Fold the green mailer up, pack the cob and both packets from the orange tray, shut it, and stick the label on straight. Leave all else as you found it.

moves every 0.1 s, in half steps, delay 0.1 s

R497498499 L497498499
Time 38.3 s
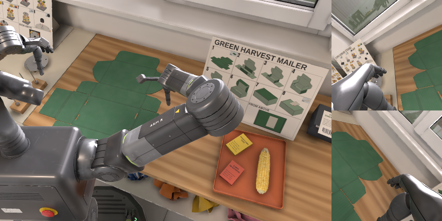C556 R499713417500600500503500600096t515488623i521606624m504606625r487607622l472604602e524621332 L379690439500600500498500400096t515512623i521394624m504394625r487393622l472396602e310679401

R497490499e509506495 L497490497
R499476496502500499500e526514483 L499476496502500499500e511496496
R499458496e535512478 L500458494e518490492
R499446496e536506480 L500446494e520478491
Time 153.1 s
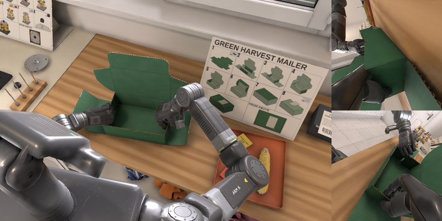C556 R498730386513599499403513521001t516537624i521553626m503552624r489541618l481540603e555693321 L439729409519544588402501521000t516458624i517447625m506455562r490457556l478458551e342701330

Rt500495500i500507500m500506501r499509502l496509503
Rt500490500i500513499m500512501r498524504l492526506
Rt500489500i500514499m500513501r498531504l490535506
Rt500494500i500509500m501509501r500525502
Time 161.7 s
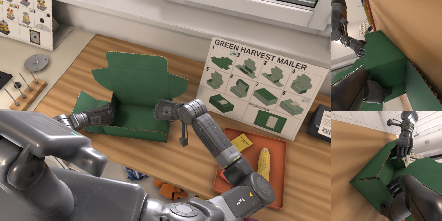C556 R497730398508586551401499516019t514529623i521564625m504562624r488562622l473564609e559699309 L439729409519543588402501521000t516458624i517447625m506455562r490457556l478458551e343702329

R522524504528500496500t502512497i499488497m500494499r500497500
R520524507522502499500t502505499i500491498m500497499 Lt504462478i509541471
R517522511517502502500t502500501i500494499r500498499
R515518510t501496501i500496499m500499499
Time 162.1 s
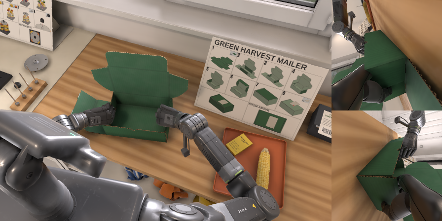C556 R498732398508574567401497515011t514535622i521562625m504560624r488559622l473560609e560702301 L439729409519543588402501520000t516458624i517447625m506455562r490457556l478458551e343702329

R514514509502502499500t500494501i499497499m500499500r500499500
Rt500495501i499498500m500500501r500499500
Rt500497501i500503500m500504501r500507500l500507500
Rt500501501i500501500m500501500r500499499l499498500
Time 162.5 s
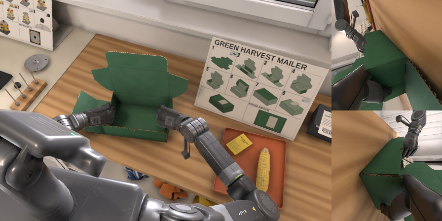C556 R499734399507570571401495515018t515529623i521563625m504562625r487560622l473560609e560702299 L439729409519543588402501520000t516458624i517447625m506455562r490457556l478458551e343702329

R509512504t500504501i500499500r500499499l499495500
R505516502t500505501i500499500m500499500r500499500l500495500
R505520502t500505500l501500500
R508522502t500505500
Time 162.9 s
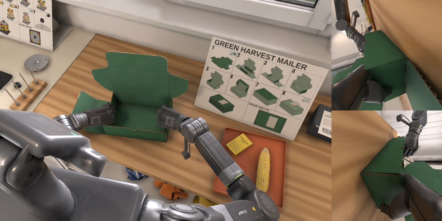C556 R499734399508570571401495516019t515531625i521567626m504565625r487562622l472559609e560703299 L439729409519543588402501520000t516458624i517447625m506455562r490457556l478458551e343702329

R508522502t500505500
R508522502t500505500
R508522502t501505498i500495499m501498499r501498499l500501500
Rt502513495i500491498m501496499r501497499
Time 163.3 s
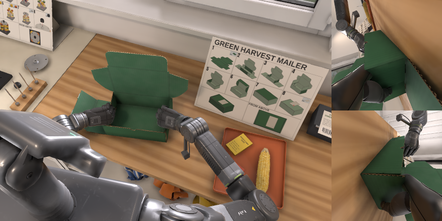C556 R499735399508571570401495516016t514535625i521567626m503565626r487563622l473560609e560703299 L439729409519543588402501520000t516458624i517447625m506455562r490457556l478458551e343702329

Rt503520491i500487496m501493498
R508520502t503521491i500487496m500494498
R508514502t503521491m500494497r500497499l500499500
R509508500m500495498
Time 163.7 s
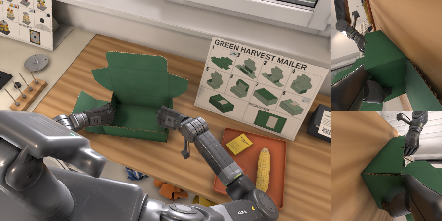C556 R499735399509572569402496517010t514538624i521563625m504563625r488562621l473561609e560703299 L439729409519543588402501520000t516458624i517447625m506455562r490457556l478458551e343702329

R509502500t503520492
R510498501
R508496502
hold
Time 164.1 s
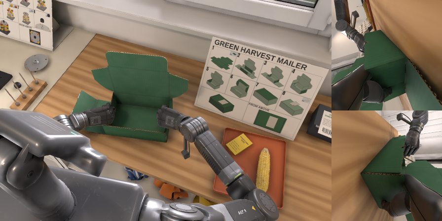C556 R499735399509572569402497517009t515539623i522563625m504563625r488562621l473560610e560703299 L439729409519543588402501520000t516458624i517447625m506455562r490457556l478458551e343702329

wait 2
R509500504
R510504506
R510510506
R510518506
